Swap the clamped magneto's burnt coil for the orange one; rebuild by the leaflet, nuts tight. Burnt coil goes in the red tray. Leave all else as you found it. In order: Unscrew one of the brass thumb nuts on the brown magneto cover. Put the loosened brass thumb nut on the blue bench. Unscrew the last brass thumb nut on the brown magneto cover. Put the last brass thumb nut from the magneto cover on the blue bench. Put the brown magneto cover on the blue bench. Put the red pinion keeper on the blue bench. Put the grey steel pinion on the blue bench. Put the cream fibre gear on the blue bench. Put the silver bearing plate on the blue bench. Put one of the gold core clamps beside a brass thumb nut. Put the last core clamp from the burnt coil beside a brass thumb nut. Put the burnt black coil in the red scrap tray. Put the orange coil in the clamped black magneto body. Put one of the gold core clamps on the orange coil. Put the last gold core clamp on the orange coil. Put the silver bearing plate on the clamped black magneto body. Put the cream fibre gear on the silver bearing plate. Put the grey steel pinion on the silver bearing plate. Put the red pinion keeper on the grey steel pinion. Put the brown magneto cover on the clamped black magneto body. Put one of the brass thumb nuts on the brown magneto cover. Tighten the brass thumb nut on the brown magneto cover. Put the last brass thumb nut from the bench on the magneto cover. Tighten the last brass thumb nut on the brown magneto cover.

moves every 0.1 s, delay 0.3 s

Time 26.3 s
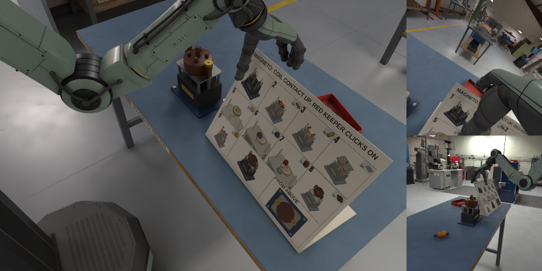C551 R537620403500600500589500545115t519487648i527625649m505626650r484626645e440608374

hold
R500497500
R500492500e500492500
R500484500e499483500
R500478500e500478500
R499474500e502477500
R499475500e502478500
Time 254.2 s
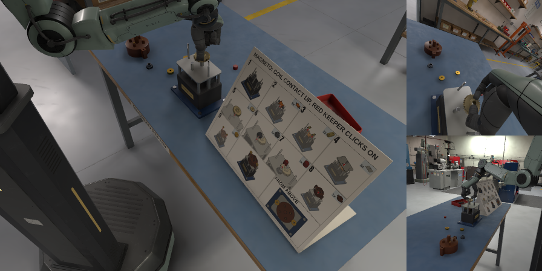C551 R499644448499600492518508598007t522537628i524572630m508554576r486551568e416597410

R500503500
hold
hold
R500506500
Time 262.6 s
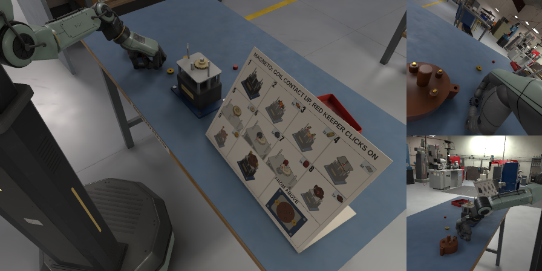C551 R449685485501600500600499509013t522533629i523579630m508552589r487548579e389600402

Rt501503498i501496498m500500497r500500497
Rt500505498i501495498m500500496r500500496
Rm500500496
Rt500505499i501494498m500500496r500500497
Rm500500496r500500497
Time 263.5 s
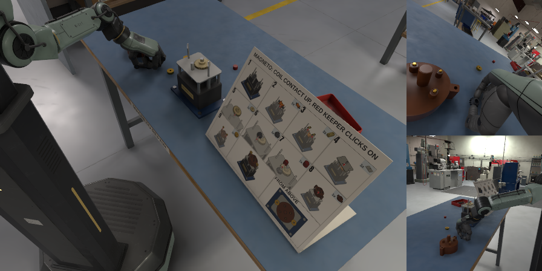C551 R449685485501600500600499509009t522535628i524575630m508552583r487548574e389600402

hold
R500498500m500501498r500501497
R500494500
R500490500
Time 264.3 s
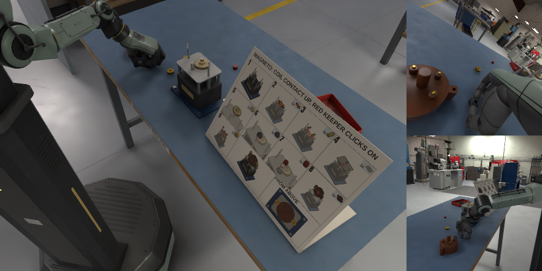C551 R449683485501600500600499509009t522536629i524575630m508553577r487550568e389600402

hold
R501487500500505501500
R502474498500510500500
R503465496500514500500
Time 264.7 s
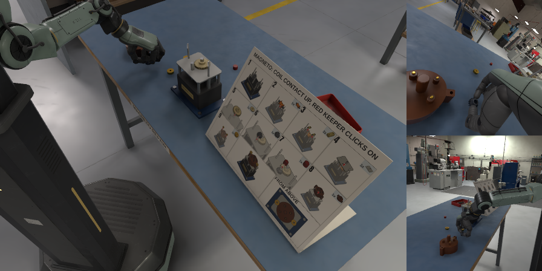C551 R449679485501600500600499509010t522536629i524575630m508554576r487551567e388600401

R506462494500517500500
R510463491500517500500
R512465488499517500500
R515468485499518500500
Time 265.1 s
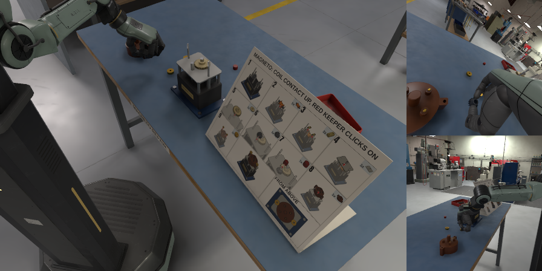C551 R449672485500600500600500498010t522536629i524575630m508554576r487551567e389600401

R519472482499518500500
R522475478499518500500
R524478475499518500500
R527482472499518500500
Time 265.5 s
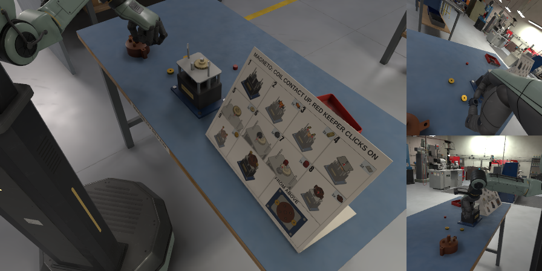C551 R455654479501600501595500469010t522536629i524575630m508554576r487551567e390601405

R531484470499517499500
R533488467499517499500
R533491465499517499500
R533494466499515499500t501506497
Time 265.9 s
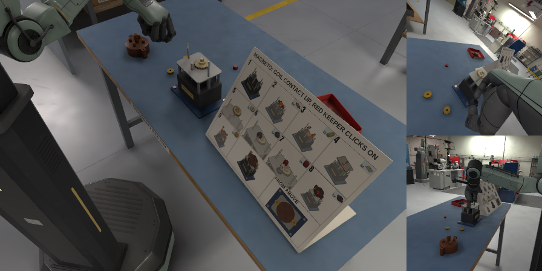C551 R463645470500600501585500447010t522536629i524575630m508554576r487551567e392601409

R530497469499513499500
R526500473499511499500
R522502477499509499500
R517505482499509499500
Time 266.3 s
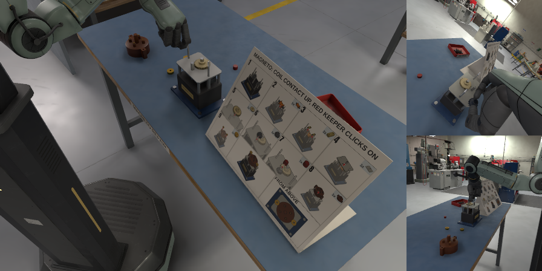C551 R479640453500600501567500426010t522536629i524575630m508554576r487551567e396600412

R512508488499509499500
R506509494499506500500
R502506498
R500503500500500499500
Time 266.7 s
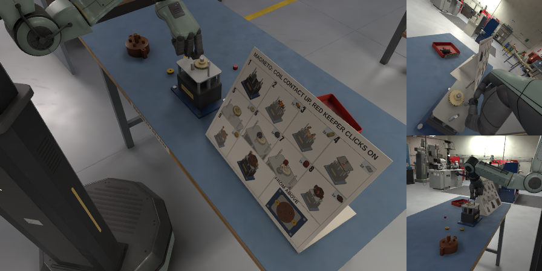C551 R489641443501600500555500417009t523536629i524575630m508554576r487551567e401600415

hold
hold
R500500500
hold
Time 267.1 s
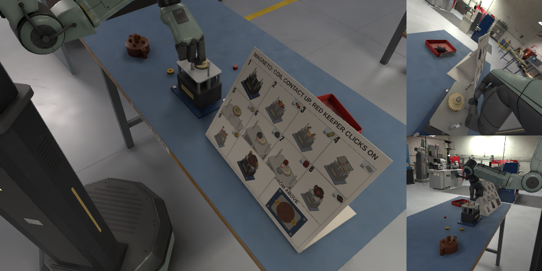C551 R491644442501600500551499414009t523536629i524575630m508554576r487551567e402600415

hold
hold
R500502500
R500504501499500501500
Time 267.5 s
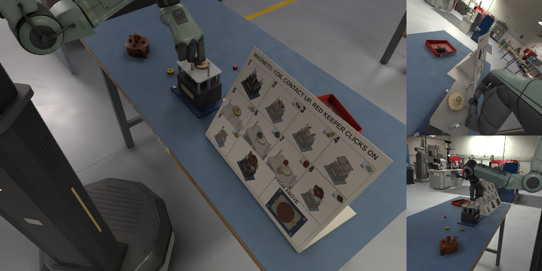C551 R491644442501600500551499414009t523536629i524575630m508554576r487551567e402600415

R500505501
R500505501
R500505500
R499504499
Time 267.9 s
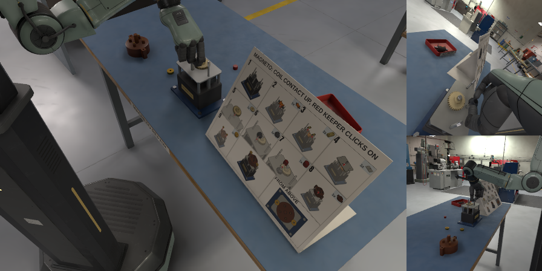C551 R490646442500600499551499414009t523536629i524575630m508554576r487551567e402600415

R499503500
hold
hold
R500505501500504500500
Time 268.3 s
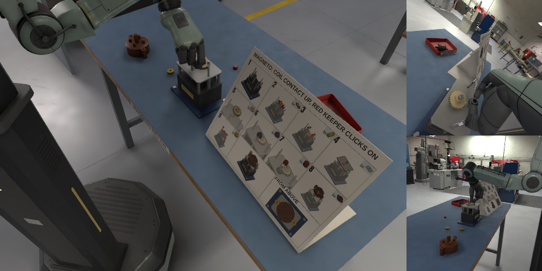C551 R490648442500600499551499414009t523536628i524575630m508554576r487551567e402600415

R500509501500509500500
R500508501500510500500
R500504501500509500500
R500502501500506500500
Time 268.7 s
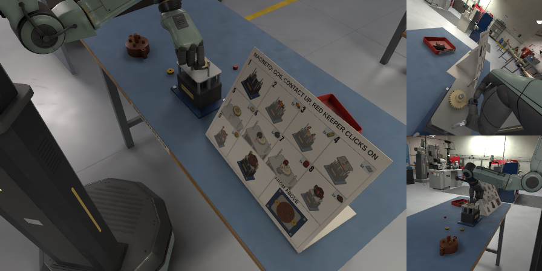C551 R490649442501600499547499412009t523536628i524575630m508554576r487551567e403599416

R500502500
R500502500500496500500
R500501500500492500500
R501501500500491500500
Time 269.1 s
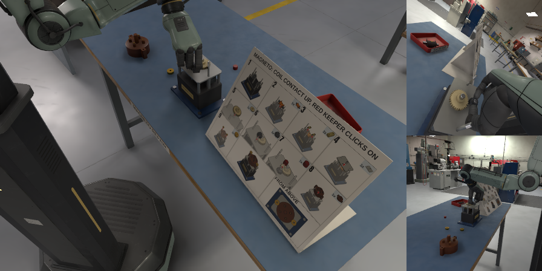C551 R490651442501600499537499407009t523536628i524575630m508554576r487551567e406599418

R501501500500491500500
R500501500500491500500
R500501500500491500500
R501500500500491500500
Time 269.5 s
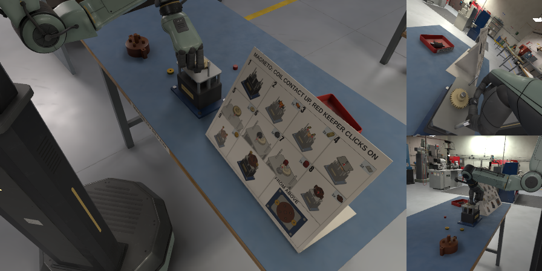C551 R490651442501600499547499412009t523536628i524575630m508554576r487551567e403599416

R501500500500491500500
R500500500500491500500
R500500500500492499500
R500500500500495499500
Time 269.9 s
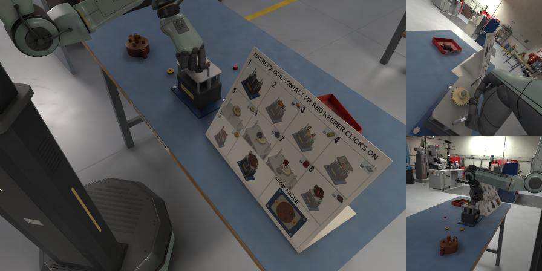C551 R490651442501600499559499419009t523536628i524575630m508554576r487551567e400600414

R500500501500499500500
R500502501500506500500t500505499i501494498
R500503501500511500500
R500503501500512500500t501504499i501495498
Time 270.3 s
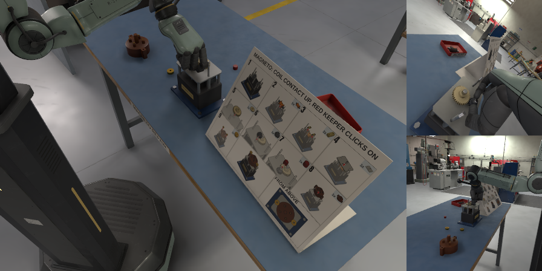C551 R491651442501600499566498425008t523537628i524574630m508554576r487551567e397600411

R500502501500511500500i501494497
R500502500t501505498
R500502500500502501500
hold
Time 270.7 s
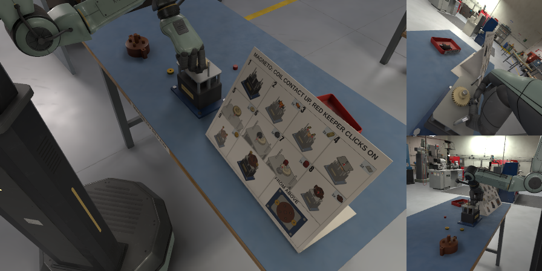C551 R491652442501600499556498417008t522537628i524575631m508554576r487551567e400600414

hold
hold
hold
hold
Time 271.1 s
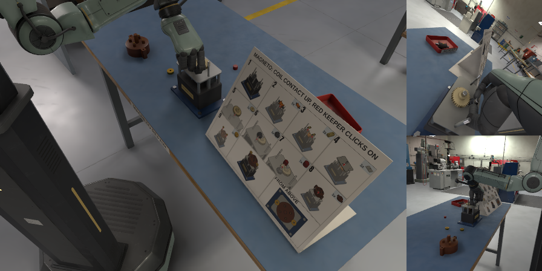C551 R491652442501600499551499414007t522538628i524574630m508554576r487551567e402600415

Rt500502500i500497499
Rt500500501i500499500
Rt500499500i500501500
hold
Rt500498500i500501500
Rt500497501i500502500
Rt500492503i499506500m500500501r500500501
Rt500488503i499508500m500499506r500498506
Rt500487503m500500507r500497508
Rt500494500m500500507r500497508
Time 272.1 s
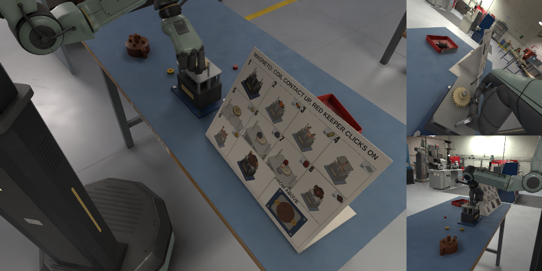C551 R491653442501600499551499414009t522537627i524577631m508554576r487551567e402600415

Rt500501499m500500506r500499506
Rm500499506r500500504
Rr500501503
Rt500501500
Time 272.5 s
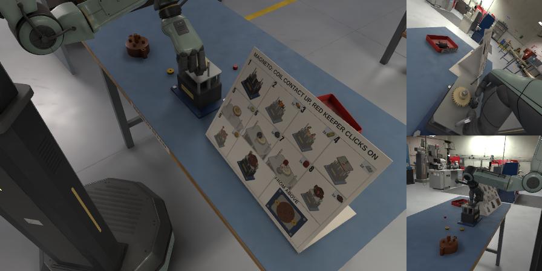C551 R490653442501600499551499414024t522525629i523584631m508554583r487548575e402600415

R500495500m500500501r500500501
R500488500
R500482500
R500480500
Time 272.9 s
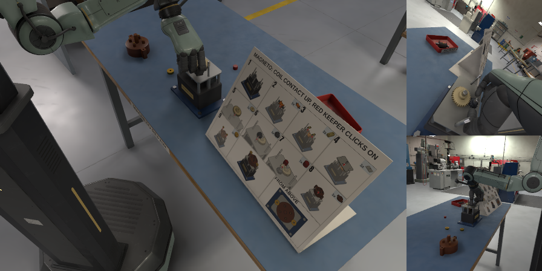C551 R490653442501600499551499414021t522528629i523584631m508553589r487549580e402600415

R501478501500499500500
R502475503500497500500
R510479511500493500500
R523490523500488500500
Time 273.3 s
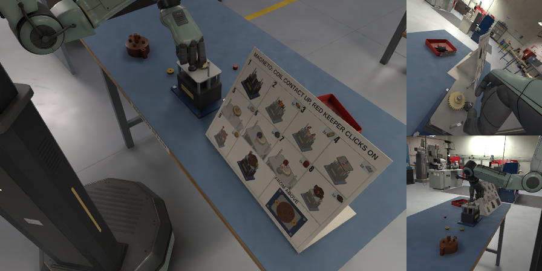C551 R490645442501600499551499414021t522529629i523584631m508553589r487548580e402600415

R531499532499485501500
R534503535500484501500
R534505535501483500500
R531508532501482499500
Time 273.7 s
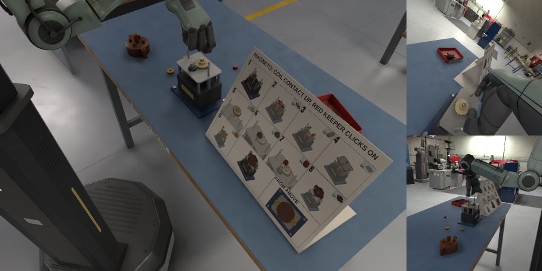C551 R497637449501600499563499422021t522529629i523584631m508553589r487548580e406599418

R528510529501482499500
R526513527501483499500
R524516525501483499500
R522520522501482500500
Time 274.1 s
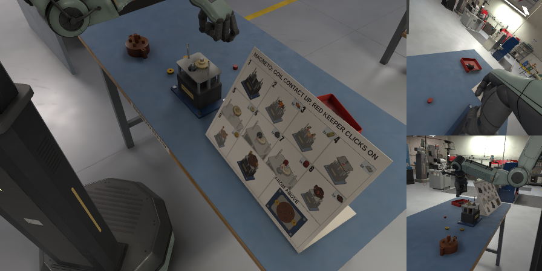C551 R512640464500600499581499441021t522529629i523584631m508553589r487548580e416595426

R519523519501482500500
R516526517501483499500
R513529514501483499500
R511532512502482499500
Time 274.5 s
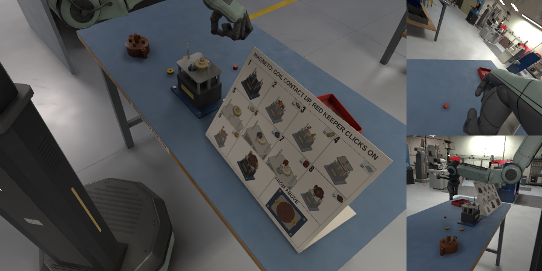C551 R523648475499600499594500465021t522529629i523584631m508553589r487548580e423592430

R507534508502483499500
R504533505501485499500
R502529502501489500500
R501524500501492500500
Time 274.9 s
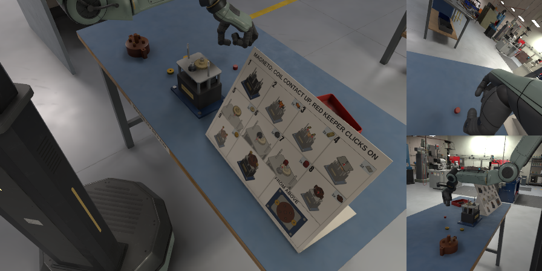C551 R528659480499600499599501488021t522529629i523584631m508553589r487548580e427590432

R500518500501495499500
R499511500501498499500
R499506500
hold
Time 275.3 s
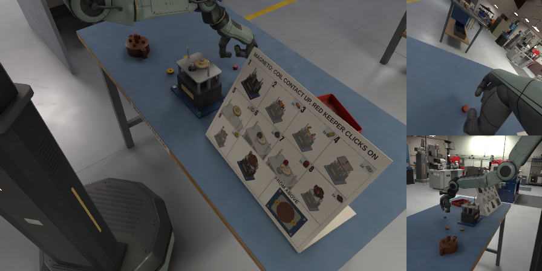C551 R530673482499600499600501507021t522529629i523584631m508553589r487548580e431589432

hold
hold
hold
R500501500
hold
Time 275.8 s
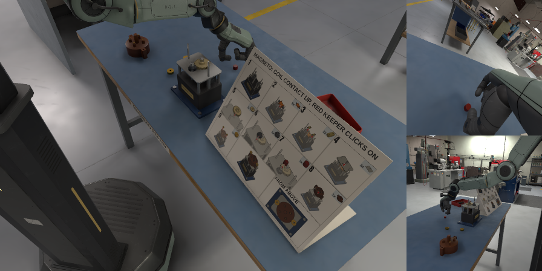C551 R529675482500600500600500508021t522529629i523584631m508553589r487548580e431589432

hold
hold
R500510499t500501500
R499521499t500502499i500497499m500500499r500500499
R499523500t500501500i500498500m500499500r500500499
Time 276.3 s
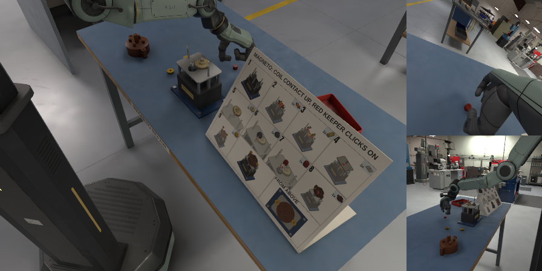C551 R529676482500600500600500508021t522529629i523584631m508553589r487548580e431589432

R499518500t500501500i500499500
R500509500t500503499i500497499m500500499r500500499
R499503499t500499500i500499500m500500501r500500501
R500500500t500501500i500498500m500500499r500501500
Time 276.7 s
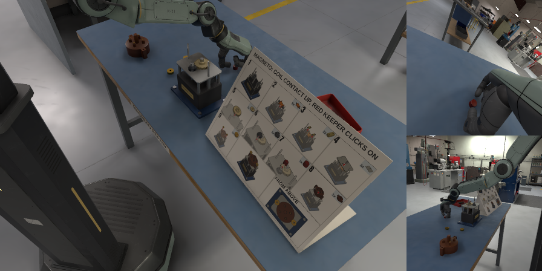C551 R529684482500600500600500508018t522530628i523582630m508552589r487548579e434587434

Rt500500501i500501501m500500501r500500501
hold
R500501500
hold
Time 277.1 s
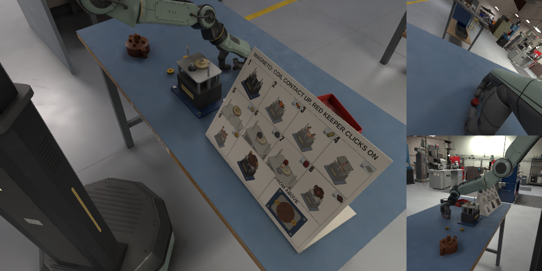C551 R529685482500600500600500508016t522531628i523580630m508552589r487549579e436586435

hold
Rt500503500i500497500
Rt500505500i500495500
hold
Rt500503500i501496501
Ri501496501
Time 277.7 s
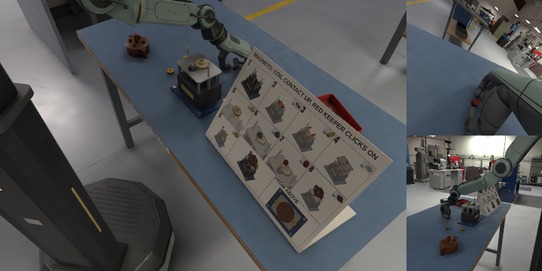C551 R529685482500600500600500508015t522532629i523580630m508552590r487548580e436586435

Rt500501500i501496501
Rt500502500i500495500
Rt500503500i500495500
Rt500500499i500499499
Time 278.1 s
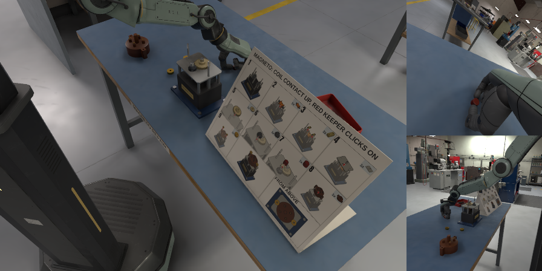C551 R529685482500600500600500508007t522537629i524574630m508552590r487548580e436586435

Rt500502498i500498499m500500498r500500498
Rt500503498i500497498m500500496r500500496
R500500500
Rt501504499i501496499m500500496r500500496
